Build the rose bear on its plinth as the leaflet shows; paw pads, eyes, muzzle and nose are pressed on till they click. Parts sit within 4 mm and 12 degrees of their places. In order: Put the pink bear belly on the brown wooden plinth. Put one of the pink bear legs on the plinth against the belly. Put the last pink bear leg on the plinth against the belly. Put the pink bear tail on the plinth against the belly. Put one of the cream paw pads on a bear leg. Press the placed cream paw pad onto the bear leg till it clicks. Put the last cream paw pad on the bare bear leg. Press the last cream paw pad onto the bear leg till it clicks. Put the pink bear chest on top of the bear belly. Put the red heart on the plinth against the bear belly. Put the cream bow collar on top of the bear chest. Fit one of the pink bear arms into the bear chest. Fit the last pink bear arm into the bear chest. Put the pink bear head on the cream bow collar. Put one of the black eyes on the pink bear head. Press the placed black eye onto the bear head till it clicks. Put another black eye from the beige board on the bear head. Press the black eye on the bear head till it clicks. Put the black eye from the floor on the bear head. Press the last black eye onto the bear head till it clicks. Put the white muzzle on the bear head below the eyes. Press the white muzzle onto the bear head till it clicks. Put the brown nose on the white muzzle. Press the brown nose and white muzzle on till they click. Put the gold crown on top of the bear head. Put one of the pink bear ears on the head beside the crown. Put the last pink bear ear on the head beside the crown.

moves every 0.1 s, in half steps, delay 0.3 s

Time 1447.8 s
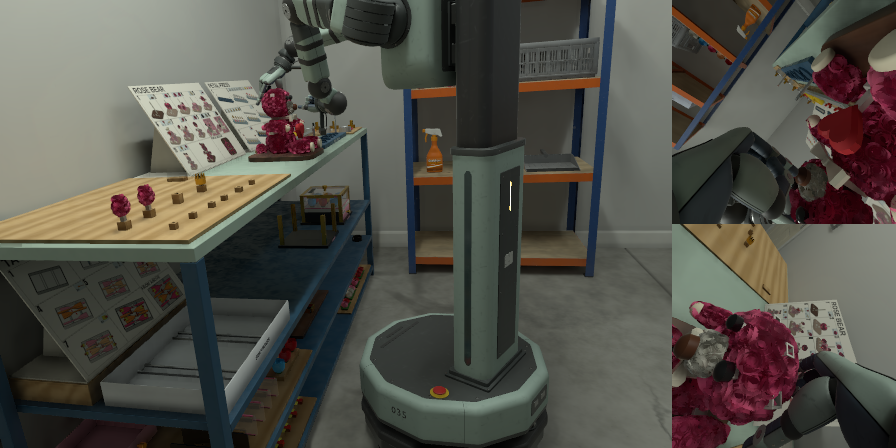C516 R443516685485597519420499440060t512490603i512588604m505537563r492534555e535458664 L470521669410499544456503410000t518463567i515460605m505463562r492466556e481453601

R509498496
R509498496 L498498498
R509498496
R509498496 L498498498
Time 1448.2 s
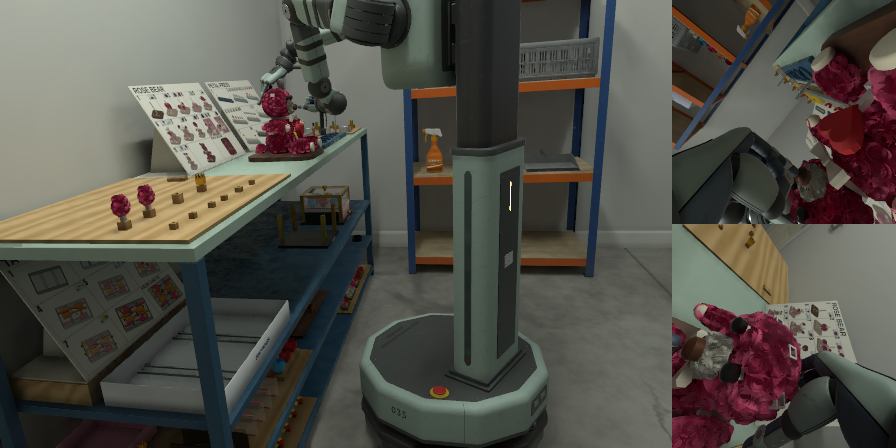C516 R445516685485597519420499440060t512490603i512588604m505537563r492534555e536455665 L470521669410499544456503410000t518463567i515460605m505463562r492466556e481453601

R511500494i502500500 L498498498
R511500494 L495498497e491510498
R513500493i503499501m500500499 L494498499
R514502491i504499501 L492498500
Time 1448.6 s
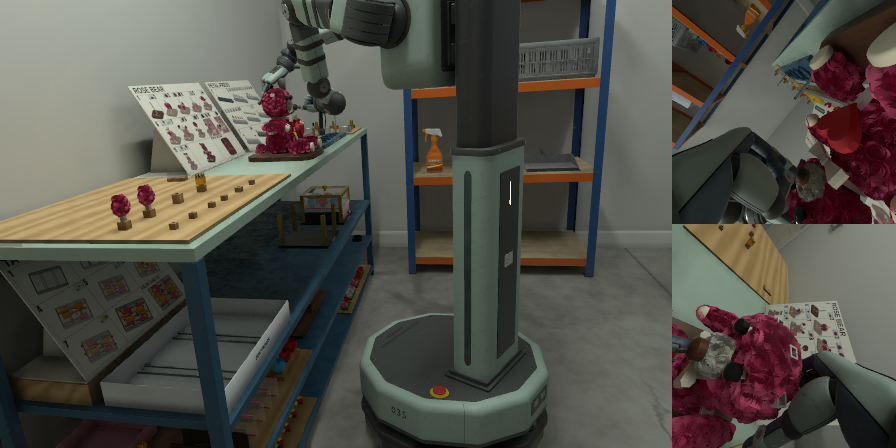C516 R445516685485597519420499440061t512490603i511589603m505537563r492534555e538454666 L469521669410500544456503410000t518463567i515460605m505463562r492466556e480453601

R516504490 L490498500
R518504490i505497502 L486496501i499498501
hold
Ri506494503
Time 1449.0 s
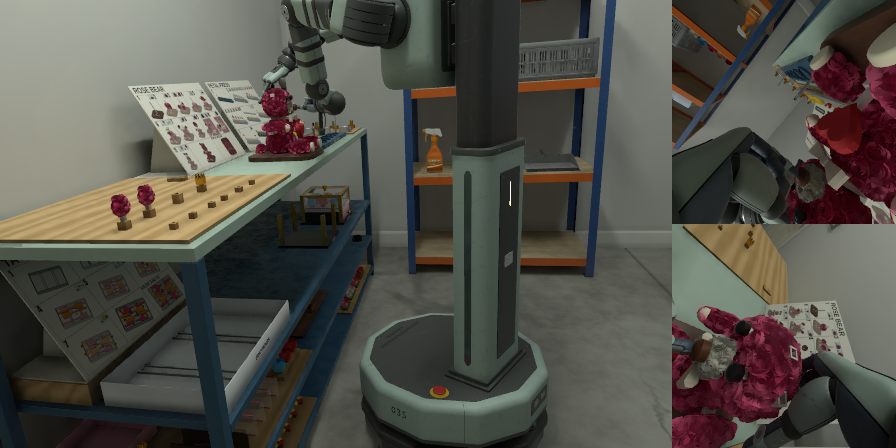C516 R447515684484597519419499441062t512490603i510591603m505537562r492534555e539452666 L469521670411500545455503411000t518463567i515461604m505463562r492466556e480454601

Ri507492504 Li499497501
Ri507492504m500499501
R510510492i507491504
R512510491i508490504 L484496500
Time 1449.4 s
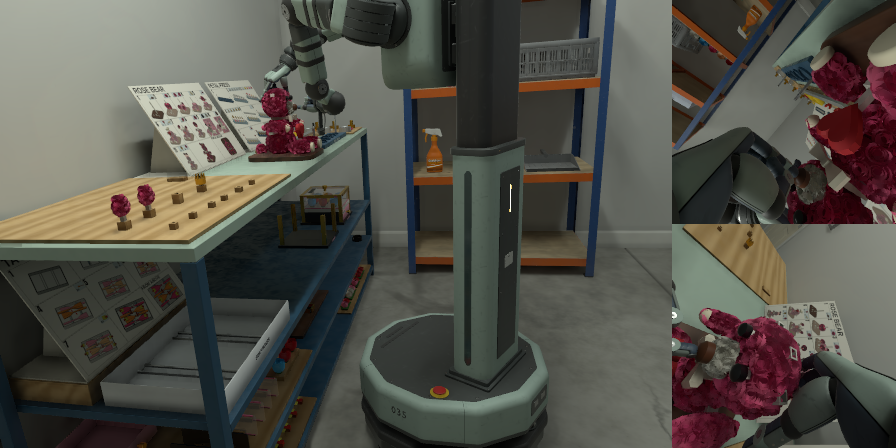C516 R448515684484597519419498442063t512489603i510593602m505537562r492534555e540450667 L469521670411500545455503411000t518463567i515461604m505463562r492466556e480454601

R514510491i508489504
R516510490i508489504 L482496502i499497501
R518510490i509490504 L480496502
R518510490i509489505 L478496501
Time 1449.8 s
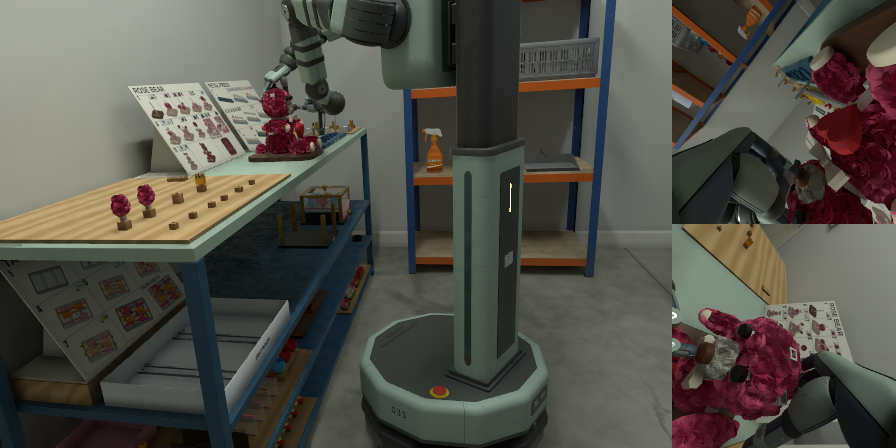C516 R448515684484597519419498442062t512490603i510592602m505536562r492534555e540450667 L469521670411500545455503411000t518463567i515460604m505463562r492466556e480454601

R518510490 L474496502
R520512489i510486506 L472496502i499496501
R520514487i510484506
Ri511482507 L470496504i499496501
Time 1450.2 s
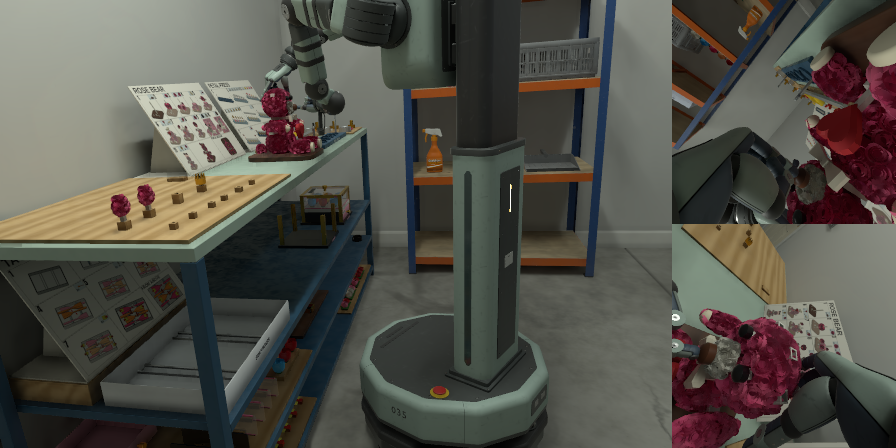C516 R448514684484597519418498443063t512490603i510594601m505536563r492534555e541449667 L469521670411501546454503411000t518463567i515461604m505463562r492466556e480454601

R518516490i511480507 Li499496501
Ri511480507 Li499496501
Ri512479507m499501500
Ri512479507 Li499494502
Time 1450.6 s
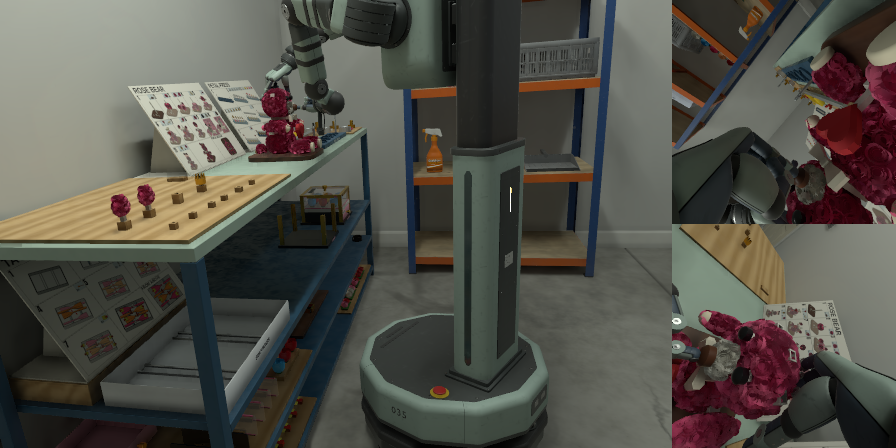C516 R449514684484597519418498443063t512490603i510594601m505536562r492534555e541448668 L469521670411501546454503411000t518463567i515462604m505463562r492466556e480454601

R514516491i512477507 L476496501i499493502
R510516492i512476507 L478496501
R507516494 L482496502i499494502
R507518494i511477506m501500500 L488496501
R505518497 L492496500
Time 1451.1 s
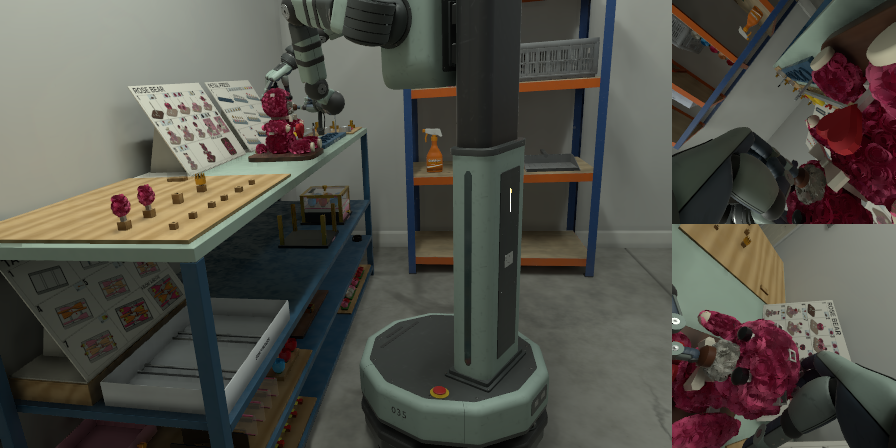C516 R449514684484597519418497443063t512490603i511593602m504537562r492534555e541449668 L469521670411501546454503411000t518463567i515461604m505463562r492466556e480454601

R506516499 L494496499
R506518499i507482504 L498496498
R504518499i506485503 L500496498i500499500
R504518499i505487502 L502498500
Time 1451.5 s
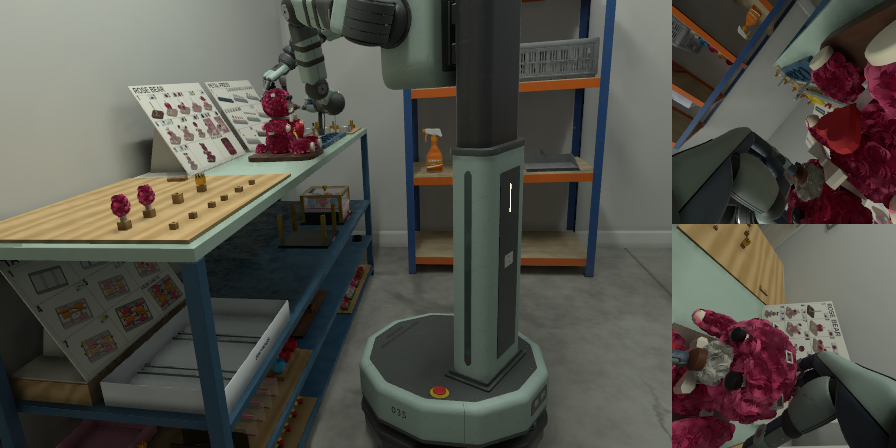C516 R446514684483597519419497442060t512490603i516586605m505537562r492534555e540451667 L469521669411500545455503411000t518463567i514457606m505463562r492466556e480454601

R502518502i503490502 L506498499500498500500i500499500
R502518502i502494501 L512498499500490500500i500504499
R502518498i501498500 L516500499498484502500i500501500
R500512498i501502500 L514498499498480502500i500503499
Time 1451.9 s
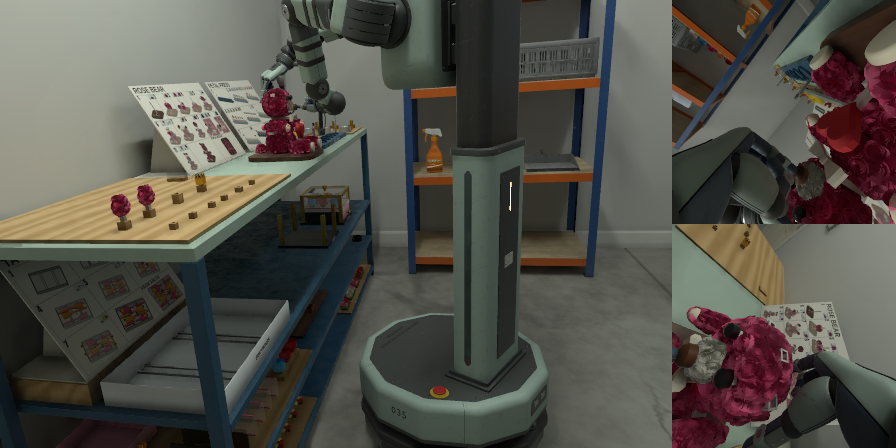C516 R445514684483597518419497441056t512490603i520580607m505537562r492534555e538453666 L469521669410499545455503411000t518463567i514456606m505463562r492466556e480454601

R502508498i500505499 L514498499498478502500i500502499
Ri499508498 L510498498
Ri498509498 L503498497500496500500i500501500
R503500495i498509497 L502498498
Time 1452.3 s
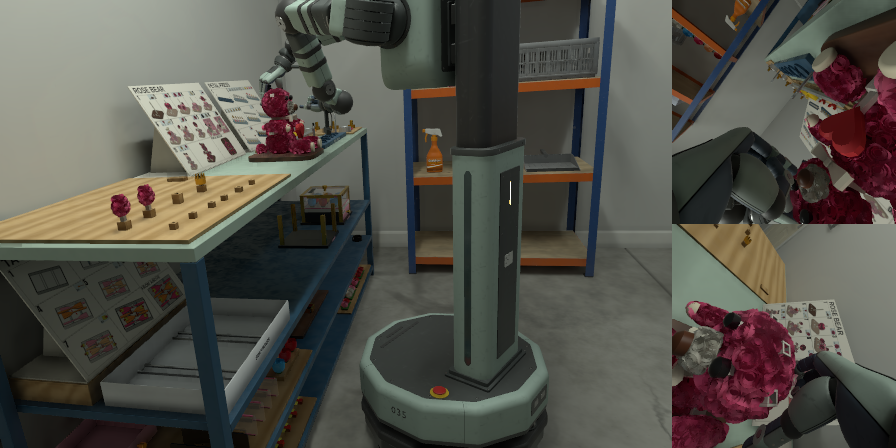C516 R443516685484597518420498441054t512490603i520575608m505537562r492534555e535457664 L472521669406499535465502406000t518463567i514458605m505463562r492466556e475460599

Ri498509497
Ri495507497
Ri496505498
Ri497503499
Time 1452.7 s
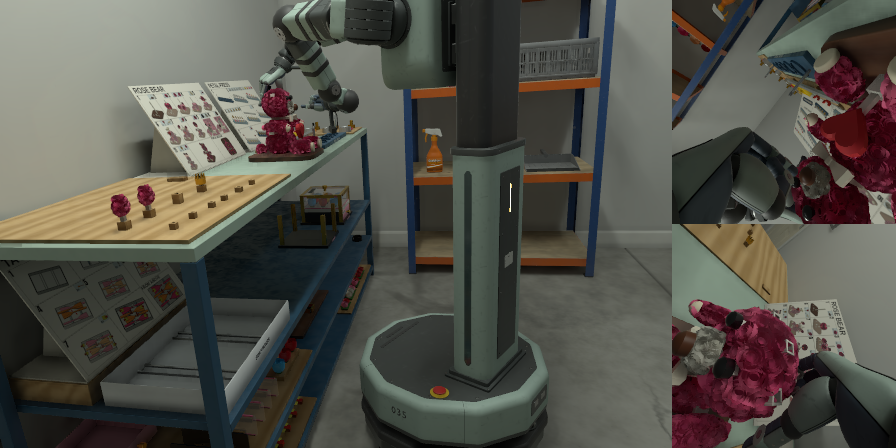C516 R443516685485597519420499440058t512490603i518583606m505537562r492534555e535458663 L473521669404499529471501404000t518463567i514459605m505463562r492466556e474464598

hold
hold
Lt500500506i499494502m500500503
Lt498506523i500480504m499498517
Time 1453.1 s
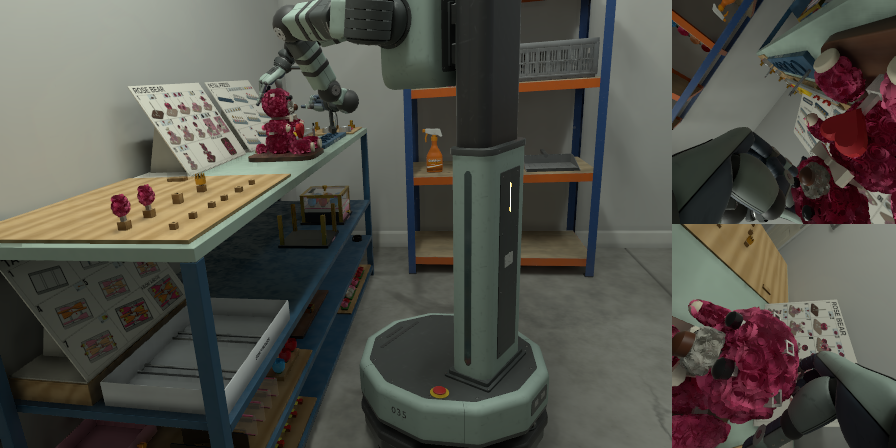C516 R443516685485597519420499440060t512490603i513588604m505537562r492534555e535458663 L473521669404499529471501404000t518463567i514460605m505463562r492466556e474464598

Lt496525535i500464502m499480535
Lt496541531i504463500m500460538
Lt497542515i504472497m501450525
Lt499525503i503483497m501467509
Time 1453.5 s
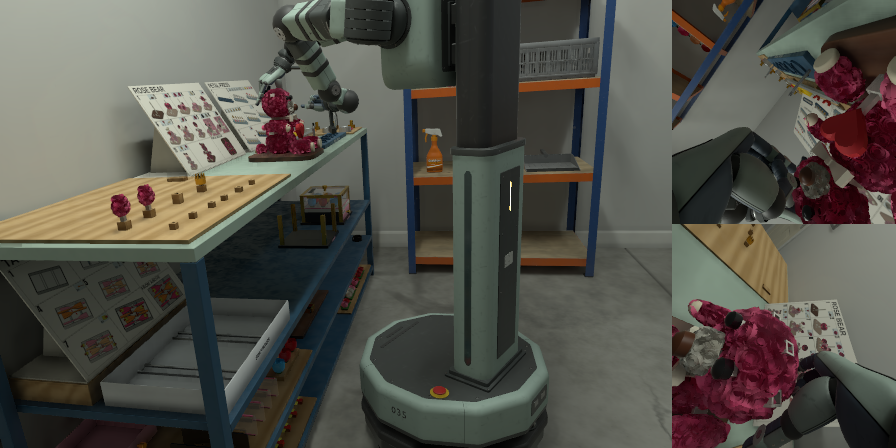C516 R443516685485597519420499440061t512490603i513589604m505537562r492534555e535458663 L472521669404499529471501404000t517464581i514449607m504464572r492466556e474464598

Lt499513498i503489497m501481501
hold
hold
hold
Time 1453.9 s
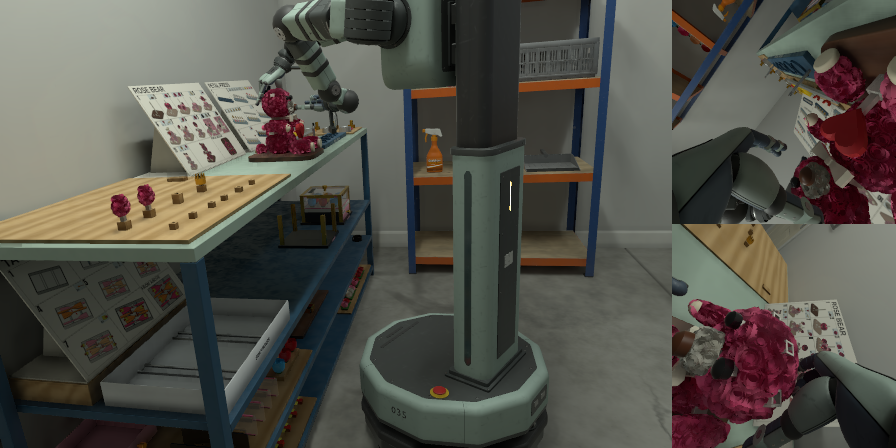C516 R443516685485597519420499440061t512490603i513589604m505537562r492534555e535458663 L472521669404499529471501404078t513507604i518417606m505416605r492466556e474464598

L500500498500498500500t500495501i501502501m500501500
L498500498500496500500t500491501i500505501m500505500
L496500499500494500500t500488501i500508501m500508500
L494500499500494500500t500488500i500510500m500510500
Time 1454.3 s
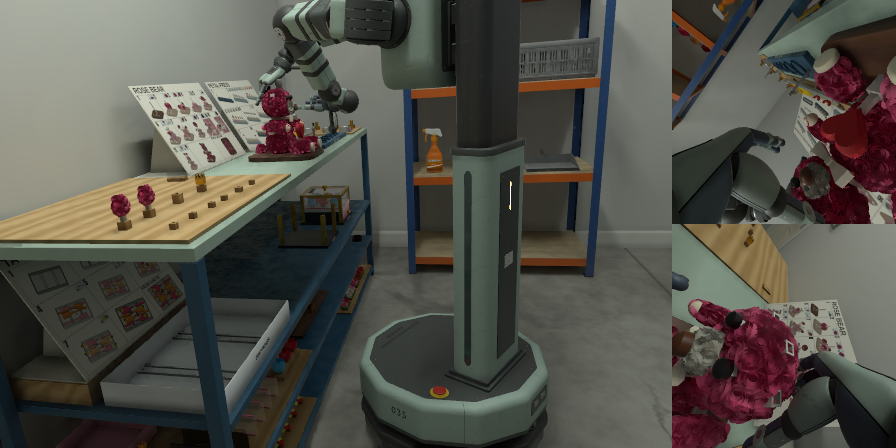C516 R443516685485597519420499440061t512490603i513589604m505537562r492534555e535458663 L472521669404499529471501404081t512510603i519411604m505411605r492466556e474464598

L494500501500496502500t500489500i500510500m500511500
L494500501500496502500t500489500i500511500m500511500
L494500499t500489500i500511500m500511500
L492500500i500511500m500511500
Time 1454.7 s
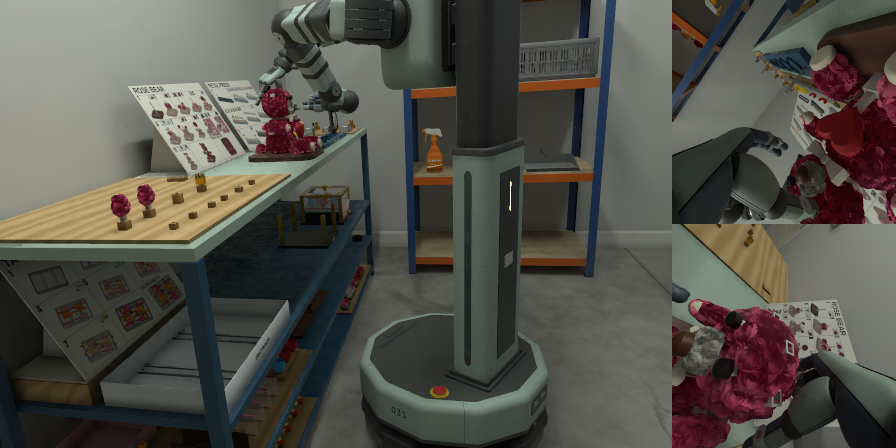C516 R443516685485597519420499440061t512490603i513589604m505537562r492534555e535458663 L471521669403499525475501403063t513497604i520422606m505420605r492466556e473466597

L492500500t500495500i500510500m500511500
L494500499t500497500i500504500m500505500
L496500499t500501500
L496500499t500495499i500503499m500503499r500500499
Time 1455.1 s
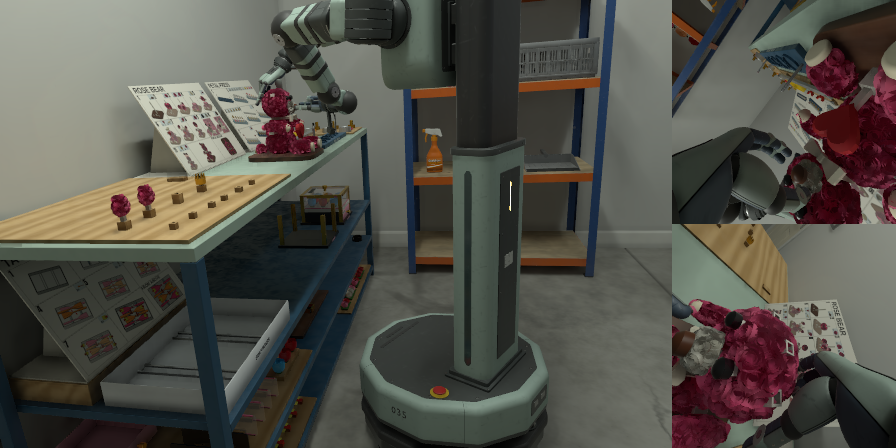C516 R443516685485597519420499440061t512490603i513589604m505537562r492534555e535458663 L469521669403498523477501403039t513485604i520435606m505433606r492466556e472467597

L496500499t499500500i500502500m500502500r500500499
Lt500499500m500501500r500501500
Lt501493499i500504499m500504499r500500499
Lt500499500i501500500m500501500r500500501
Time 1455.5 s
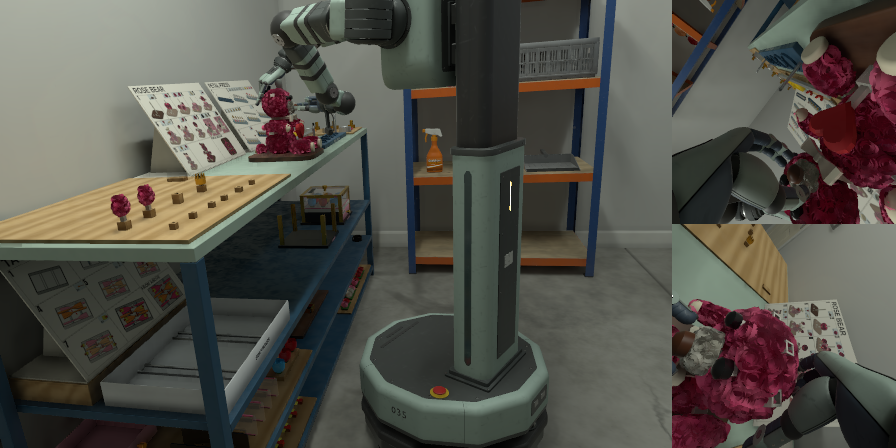C516 R443516685485597519420499440061t512490603i513589604m505537562r492534555e535458663 L468522670403498523477501403031t513483604i520439605m505438605r492466555e472467597

Li500499500
Lm500498501r500500501
Lt500500501i500501500m500501500
L499498496t500496500i500505500m500505500
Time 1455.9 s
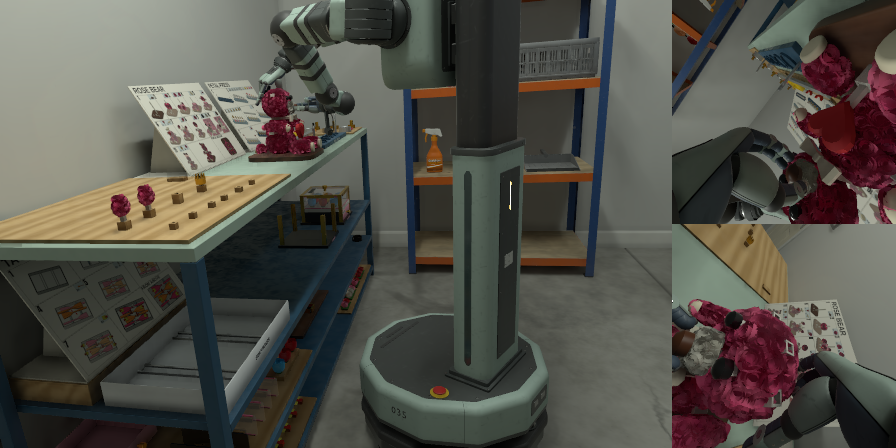C516 R443516685485597519420499440061t512490603i513589604m505537562r492534555e535458663 L468522670403498523477501403027t513480604i520441605m505441605r492466555e472467597

L497496497t500495500
Lt500494500i500505500m500505500
Li500505500m500505500
Lt500496500i500505500m500505500
Lt500501500i500505500m500500499
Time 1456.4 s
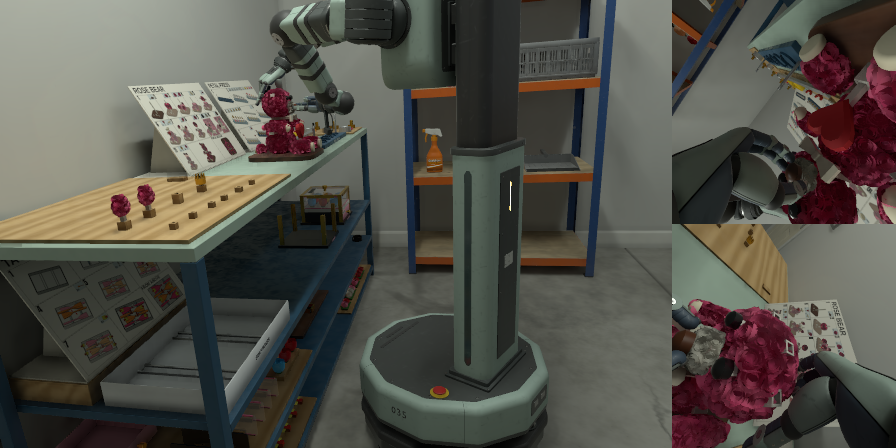C516 R443516685485597519420499440061t512490603i513589604m505537562r492534555e535458663 L467522669403498523477501403021t513478604i520444605m505444605r492466556e472467597

Lt500498499i500501500m500502499
L500500498t500493498i499502499m500503498r500500499
Lt501492498r500500497
Lt501494499m500502500
